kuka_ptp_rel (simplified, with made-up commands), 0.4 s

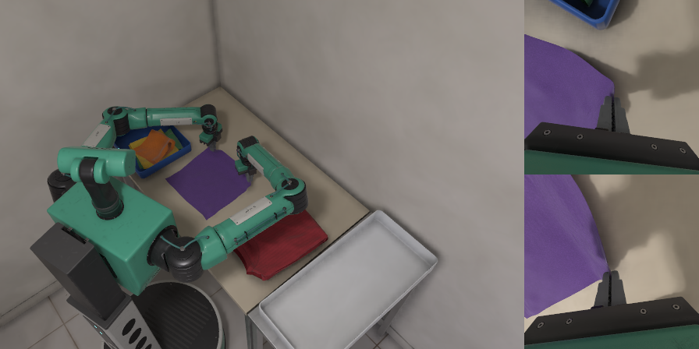R joints 91 25 -108 86 -88 72 7, 634 -104 51, 0 0 -100, 81 -59 0, 2. L joints 79 25 -88 74 -99 84 -41, 694 135 51, 0 0 -100, 100 0 0, 2. Torso joints 635. Base. Camera -304 -755 1543, 52 33 -79, 53 -85 0

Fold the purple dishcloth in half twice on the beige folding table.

R: PTP_REL {A1 0.48, A2 1.83, A3 0.75, A4 3.80, A5 -0.46, A6 -1.19, A7 -3.27}
R: GRIP(0.7)
L: PTP_REL {A1 -0.05, A2 2.30, A3 1.09, A4 2.95, A5 1.87, A6 0.15, A7 -2.00}
L: GRIP(5.4)
